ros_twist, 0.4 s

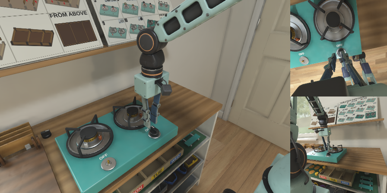R 441 127 905, 2 1 -100, 4 -100 -1, 22. Base. Camera 101 426 1291, 66 -53 -53, -64 -77 -2

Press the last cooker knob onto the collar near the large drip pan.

twist: {linear: {x: 0.149, y: 0.132, z: 0.081}, angular: {x: 0.13, y: -0.32, z: 0.35}}
gripper: {position: 0.046}
cmd_vel: {linear: {x: 0.000, y: 0.000}, angular: {z: 0.000}}
